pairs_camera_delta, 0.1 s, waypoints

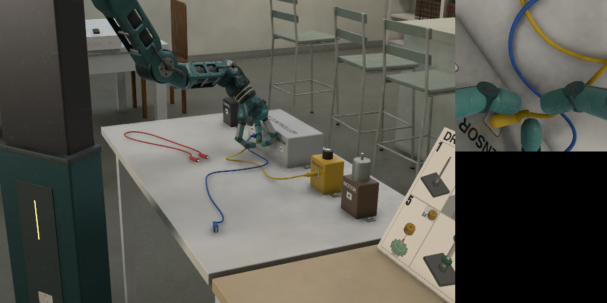R 96 -16 1975, 19 90 40, -79 -10 60, 20, tips 0 -18 136, 16 9 136, -16 9 136. Base. Camera 1538, 0 -94 -34

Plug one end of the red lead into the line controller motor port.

position x=-6 y=-15 z=-8 grip=+1 thumb thumb_x=+0 thumb_y=-1 thumb_z=+0 index index_x=+0 index_y=+0 index_z=+0 middle middle_x=+1 middle_y=+0 middle_z=-1 | base forward=+0 left=+0 turn_left=+0.0
